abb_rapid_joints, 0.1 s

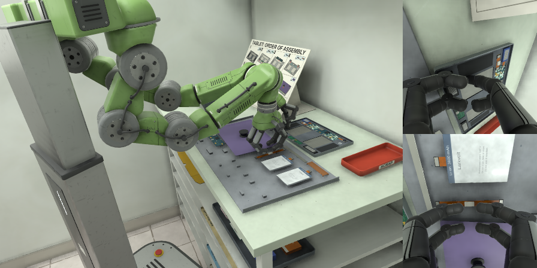R joints 23 -34 88 59 119 152 -61, 410 -330 18, 1 3 -100, -91 41 0, 18, tips 18 -17 131, 18 17 131, -18 16 131, -18 -16 130. L joints -43 50 0 53 156 87 -15, 597 -291 18, 36 -36 -86, 74 -45 50, 0, tips 0 0 146, 18 -11 108, -18 -11 108, -18 11 108. Torso joints 639. Base. Camera -306 -848 540, 58 68 -45, 72 -68 -12
T_ROB_R: MoveAbsJ [23.1,-33.7,88.3,59.5,118.8,151.6,-61.2], vmax, fine, tool0;
T_ROB_R: g_MoveTo 17.6;
T_ROB_R: Set_thumb [18.5,-16.6,130.7];
T_ROB_R: Set_index [18.4,17.0,130.9];
T_ROB_R: Set_middle [-18.4,16.2,130.5];
T_ROB_R: Set_ring [-18.4,-16.4,130.3];
T_ROB_L: MoveAbsJ [-43.0,50.0,0.3,53.4,155.5,87.0,-15.2], vmax, fine, tool0;
T_ROB_L: g_MoveTo 0.0;
T_ROB_L: Set_thumb [0.2,-0.1,146.4];
T_ROB_L: Set_index [18.4,-11.1,108.5];
T_ROB_L: Set_middle [-18.4,-11.0,108.2];
T_ROB_L: Set_ring [-18.4,11.1,108.1];
Set_torso [639.0];
Set_base [0.0,0.0,0.0];

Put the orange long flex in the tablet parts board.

T_ROB_R: MoveAbsJ [23.1,-33.3,90.6,57.1,117.5,153.2,-62.5], vmax, fine, tool0;
T_ROB_R: g_MoveTo 17.7;
T_ROB_R: Set_thumb [18.5,-16.5,130.7];
T_ROB_R: Set_index [18.4,17.5,130.7];
T_ROB_R: Set_middle [-18.4,16.4,130.4];
T_ROB_R: Set_ring [-18.4,-16.6,130.4];
T_ROB_L: MoveAbsJ [-42.9,51.2,-1.4,50.5,156.5,84.8,-14.4], vmax, fine, tool0;
T_ROB_L: Set_thumb [3.2,1.6,148.7];
T_ROB_L: Set_index [18.4,-11.5,108.4];
T_ROB_L: Set_middle [-18.4,-10.8,107.9];
T_ROB_L: Set_ring [-18.4,10.7,108.9];
Set_torso [638.1];
Set_base [0.1,0.1,0.0];
